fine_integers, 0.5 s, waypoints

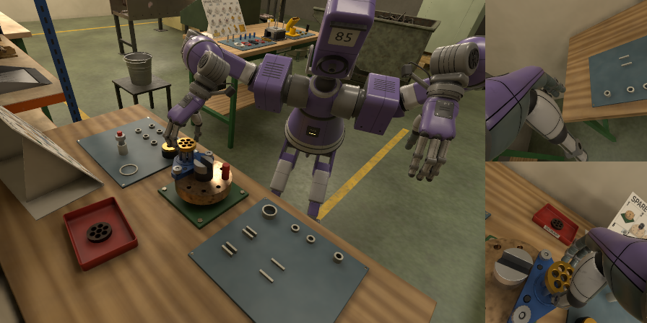R 513 -331 148, 0 0 -100, 86 -51 0, 52, tips 15 13 124, 24 79 125, 6 79 125, -10 42 56. L 487 240 256, 0 0 -100, -100 0 0, 96, tips 15 12 123, 21 -106 124, 4 -106 125, -13 -107 122. Base. Camera 1113 24 604, -77 -23 -60, -34 94 8
51311,-33078,14756,-27276,-15553,60,5164,1478,1269,12436,2360,7938,12492,598,7926,12503,-980,4230,5563,48678,23995,25645,-22222,22199,-1,9600,1504,1199,12308,2111,-10566,12423,399,-10620,12530,-1255,-10691,12154,0,0,0

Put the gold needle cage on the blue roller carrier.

51237,-33249,14084,-27288,-15590,-2,3707,1612,2986,12199,2264,7091,12393,598,6962,12303,-978,4234,5556,48670,24041,25642,-22225,22201,-10,9600,1503,1199,12309,2112,-10566,12424,399,-10620,12530,-1256,-10691,12154,2,0,0
